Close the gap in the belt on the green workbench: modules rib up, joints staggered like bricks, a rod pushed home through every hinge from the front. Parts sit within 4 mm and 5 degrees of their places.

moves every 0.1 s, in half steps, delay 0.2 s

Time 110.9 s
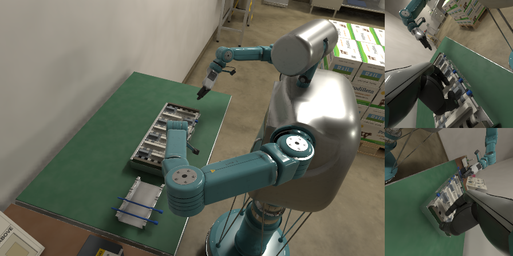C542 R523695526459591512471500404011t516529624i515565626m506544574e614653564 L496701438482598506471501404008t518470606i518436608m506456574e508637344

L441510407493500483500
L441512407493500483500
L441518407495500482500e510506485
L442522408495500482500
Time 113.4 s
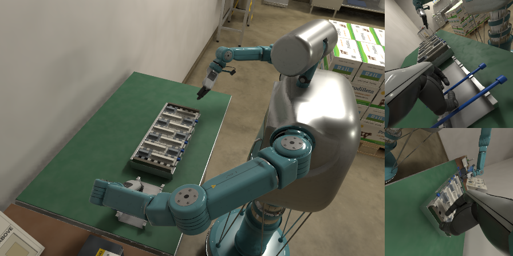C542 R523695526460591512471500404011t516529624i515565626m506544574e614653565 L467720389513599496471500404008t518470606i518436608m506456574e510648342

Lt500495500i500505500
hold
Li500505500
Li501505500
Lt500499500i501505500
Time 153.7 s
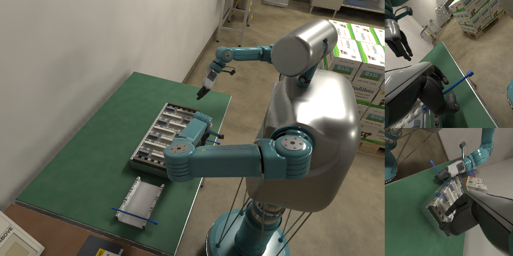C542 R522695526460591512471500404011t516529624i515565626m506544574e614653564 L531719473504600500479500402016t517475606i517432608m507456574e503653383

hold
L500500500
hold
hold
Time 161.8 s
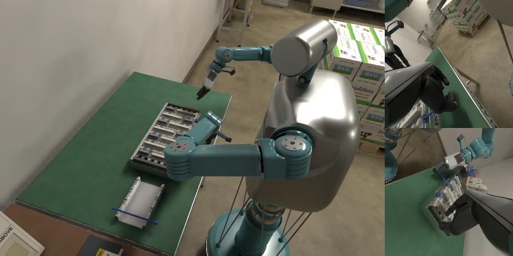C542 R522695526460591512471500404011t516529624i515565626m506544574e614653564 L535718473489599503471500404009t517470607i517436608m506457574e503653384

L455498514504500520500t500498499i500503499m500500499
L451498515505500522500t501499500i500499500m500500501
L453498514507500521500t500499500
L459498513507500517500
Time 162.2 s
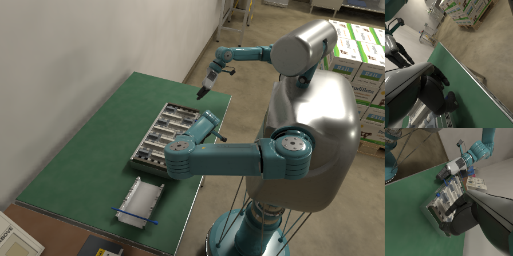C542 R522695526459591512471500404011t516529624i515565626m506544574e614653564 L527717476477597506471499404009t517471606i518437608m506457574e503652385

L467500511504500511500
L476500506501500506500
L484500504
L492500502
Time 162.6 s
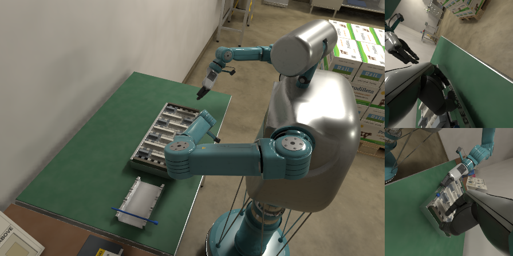C542 R522695526459591512471500404011t516529624i515565626m506544574e614653564 L517717479465593510471500404008t517470606i518437607m506457574e503652385

hold
L498500501
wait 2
L502496499t500499501
L505492497
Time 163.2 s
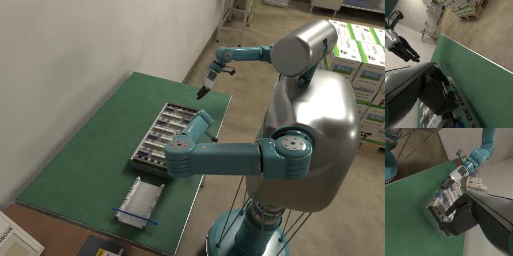C542 R522695526459591512471500404011t516529624i515565626m506544574e614653564 L515717480464593510471500404008t518470606i518437607m506457574e503652386

L509480495
L510468490e493474492
L502454478499500498500
L492446465500500496500t500500499
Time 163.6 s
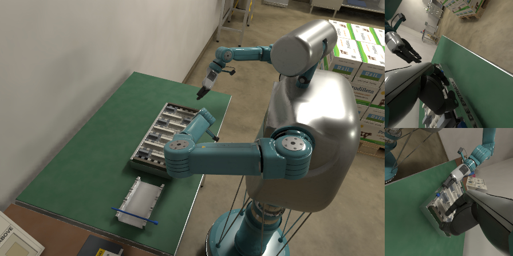C542 R522695526459591512471500404011t516529624i515565626m506544574e614653564 L516714479464593511471500404008t518469607i518437607m506457574e503651385

L479446450498500492500
L469456435497500490500
L460472419496500489500
L456488408495500487500
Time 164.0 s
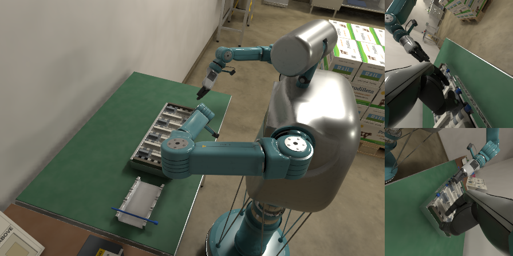C542 R522695526459591512471500404011t516529624i515565626m506544574e614653564 L514703470468594510471500404007t518469606i518437607m506457574e501642378

L453496403494500485500
L453500403496500484500e523472410
L451500404497500486500
L451500404495500487500
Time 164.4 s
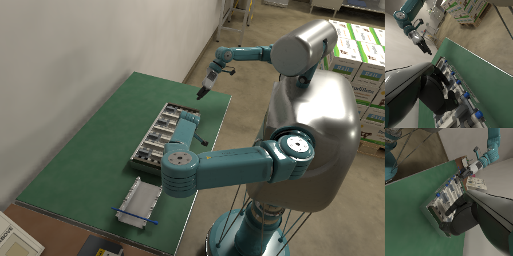C542 R522695526459591512471500404011t516529624i515565626m506544574e614653564 L505700451477597507471500404007t518469606i518437607m506457574e502634358

L450502402494500485500
L450502402494500485500
L453506403495502487500
L453510403495502487500e529508457
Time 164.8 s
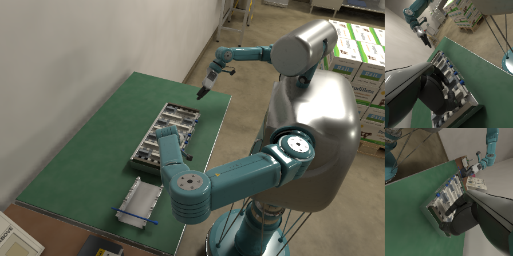C542 R522695526459591512471500404011t516529624i515565626m506544574e614653564 L493701427488599504471500404007t518469606i518437607m506457574e511634338

L453514403495500487500e522506470
L451516404495500487500
L454518404495500487500
L454518404495500487500
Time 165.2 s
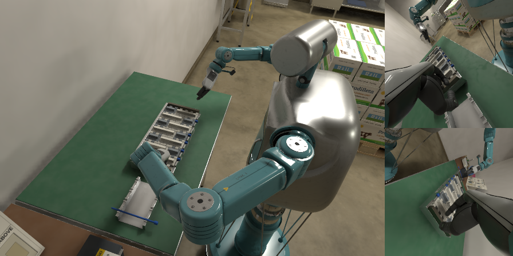C542 R522695526459591512471500404011t516529624i515565626m506544574e614653564 L484703406498600501471501404007t518469606i518437607m506457574e516636330

L455522406495500487500
L455526411495500487500e491510512
L460530424494500490500
L469530440495500491500
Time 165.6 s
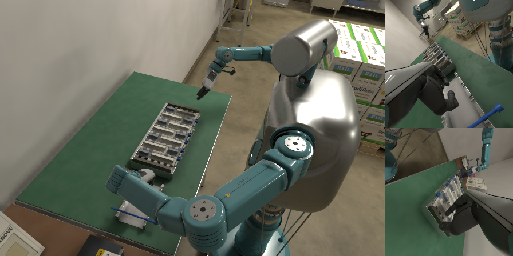C542 R522695526459591512471500404011t516529624i515565626m506544574e614653564 L474708386508600499471501404007t518469606i518437607m506457574e517640329

L479528459
L488520475496500497500
L496512489
hold
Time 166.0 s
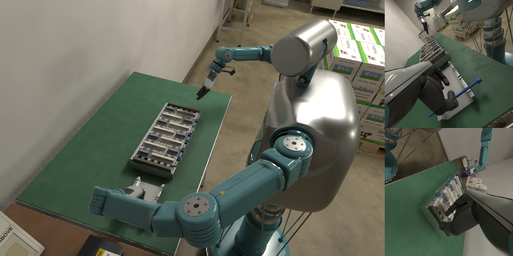C542 R522695526460591512471500404011t516529624i515565626m506544574e614653564 L470713377513599497471501404007t518469606i518437607m506457574e515642332

hold
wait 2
L500508500
L500518500
L501528502
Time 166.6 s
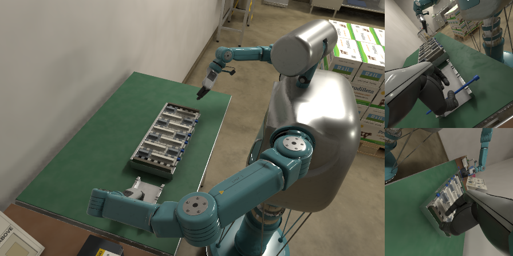C542 R522695526459591512471500404011t516529624i515565626m506544574e614653564 L469714376513599496471500404007t518469606i518437607m506457574e514643333

L501532502
L501528502
L500518500
hold
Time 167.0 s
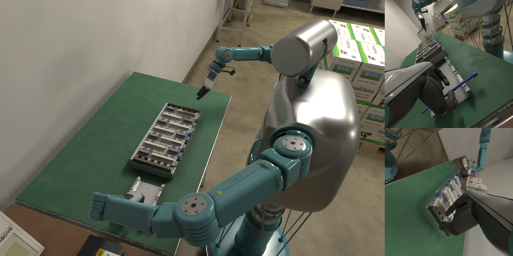C542 R522695526459591512471500404011t516529624i515565626m506544574e614653564 L470719376513599496471500404007t518469606i518437607m506457574e514645334

hold
hold
hold
Lt500498500i500502500
Lt500495500i500505500
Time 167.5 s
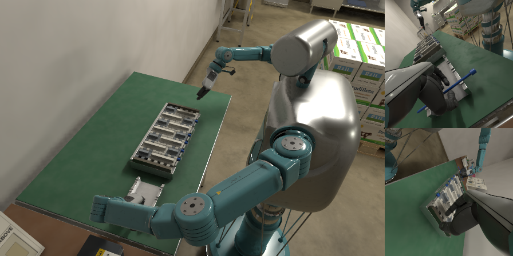C542 R522695526459591512471500404011t516529624i515565626m506544574e614653564 L470721376513599496471500404007t518469606i518437607m506457574e514647335

hold
Li501505500
Lt500503500i501505500
Li501505500
Li500505500
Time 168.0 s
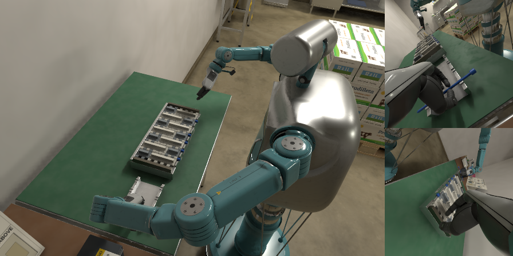C542 R522695526459591512471500404011t516529624i515565626m506544574e614653564 L470721376513599496471500404001t518466606i519442608m506457574e514647335

Li500505500
Lt500498499i500501499m500500499
Lt500495499i500502498m500500497
Lt500496500i500502500m500499500
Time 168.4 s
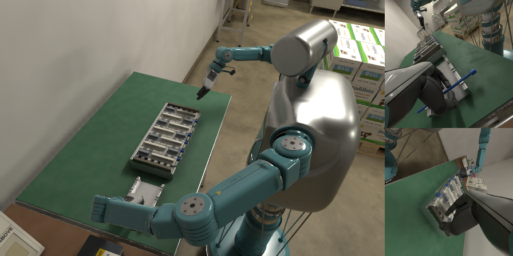C542 R522695526459591512471500404011t516529624i515565626m506544574e614653564 L470721376513599496471500404002t518469606i519447608m506457574e514647335

Li500500501m500500501
Lt500499500i500501500m500500501
Lt501497498i501503497m500500498
Li501504497m500500497
L500496500t500496498i501505498m500500497
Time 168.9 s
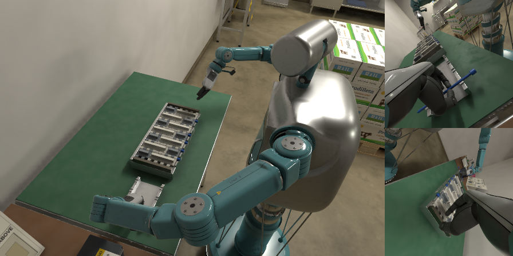C542 R522695526459591512471500404011t516529624i515565626m506544574e614653564 L470721376513599496471500404000t518466606i519447608m506457574e514647335

L500492500t500495498m500500497
L500482500m500500497
L501476502m500500497
L507470512m500500497e502478492
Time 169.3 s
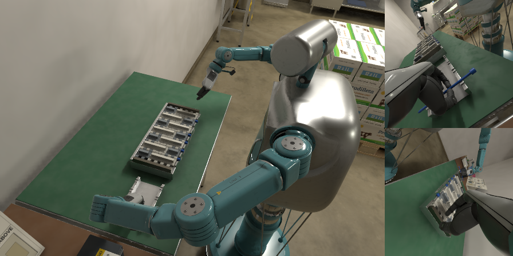C542 R522695526459591512471500404011t516529624i515565626m506544574e614653564 L470721376513599496471500404000t518465606i520449607m506456570e514646335

L516468525
L530470543i501505497m500500497
L544474558500498500500
L551474572
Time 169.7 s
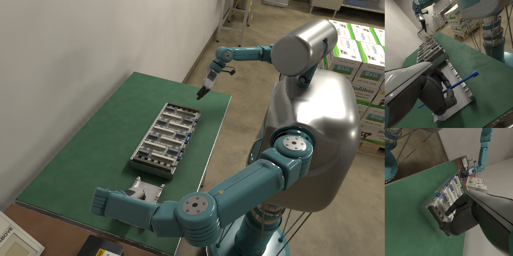C542 R522695526459591512471500404011t516529624i515565626m506544574e614653564 L471715379513599496471500404000t517465606i519449608m506456567e515642333

L557476578502498499500m500499498
L559478582502498499500e499484498
L559478582e492482507
L559480582500498500500
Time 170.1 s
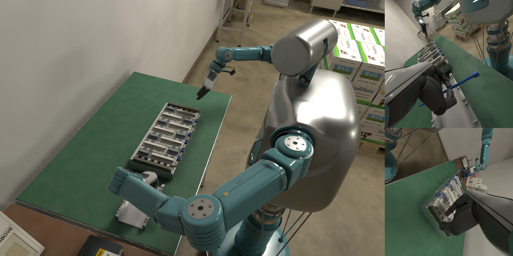C542 R522695526460591512471500404011t516529624i515565626m506544574e614653564 L482709393513599496472499404000t517465606i520449608m506456564e517640330

L559484582
L560490583502498499500
L560494583502498499500e477494533
L560500583502498499500e473492542
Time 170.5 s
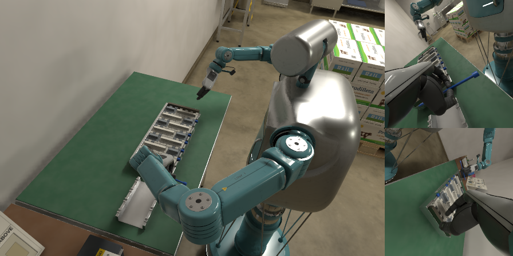C542 R522695526459591512471500404011t516529624i515565626m506544574e614653564 L496705413512599495473499404000t517465606i520449608m506455563e513637334

L560504583e469488551
L560506583500498500500e468490559
L560504583501496502500e471492567
L560504583e472492577
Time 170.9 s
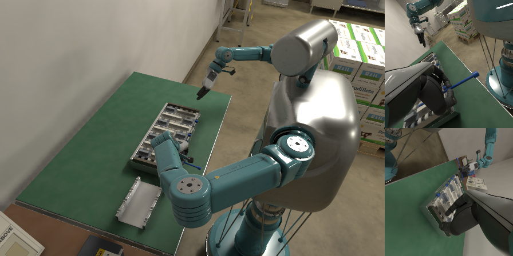C542 R522695526460591512471500404011t516529624i515565626m506544574e614653564 L507705428513599496474499403000t517465606i520449608m506455563e508635342

L560506583e474492581
L560506583502498499500e478492588
L560504583
L562504582500496500500
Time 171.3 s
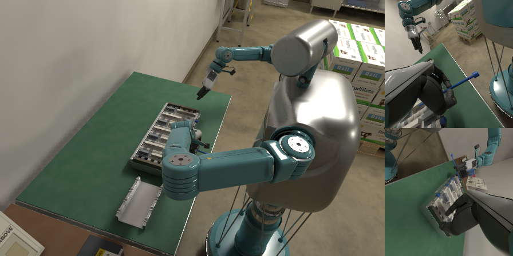C542 R522695526460591512471500404011t516529624i515565626m506544574e614653564 L520706446512599496476499403000t517465606i520449608m506455563e502633358

L560506583
L558514580
L552522574
L542532564503498501500
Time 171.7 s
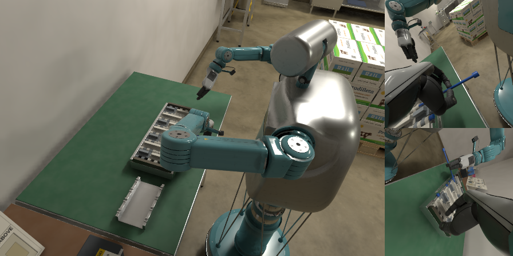C542 R522695526460591512471500404011t516529624i515565626m506544574e614653564 L533707464512599496478499403000t517465606i520449608m506455563e500633379

L529540552e514534558
L511540537
L497532524
L491520512t502496499
